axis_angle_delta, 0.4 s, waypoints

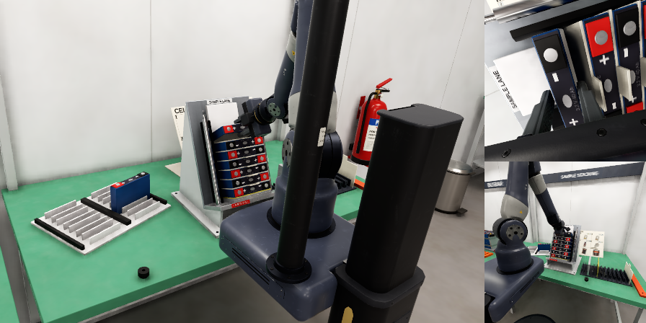R 465 -110 300, 81 -2 -58, -58 1 -81, 33. Base. Camera -484 636 704, 71 -58 -40, -60 -80 8

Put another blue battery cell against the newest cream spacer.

position: -1.9 0.1 1.4; rotation: 0.05 -1.00 -0.04 0.9; gripper: 3.3
base: 0.0 -0.1 0.0
